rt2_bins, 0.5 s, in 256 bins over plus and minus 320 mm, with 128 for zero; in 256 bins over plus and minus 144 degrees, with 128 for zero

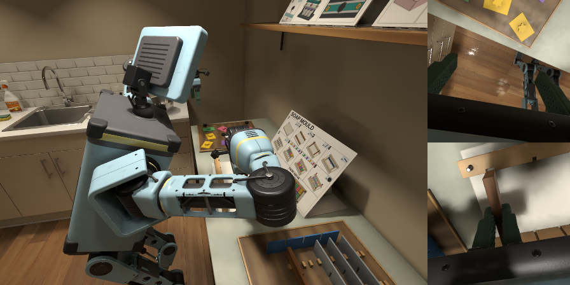R 396 -139 119, 1 0 -100, 24 97 0, 11. L 397 447 281, 0 0 -100, 0 -100 0, 110. Base. Camera 117 -729 674, 26 83 -49, 94 -33 -4

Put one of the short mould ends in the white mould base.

0 128 128 123 128 128 128 255 128 128 128 128 128 128 0 128 128 128
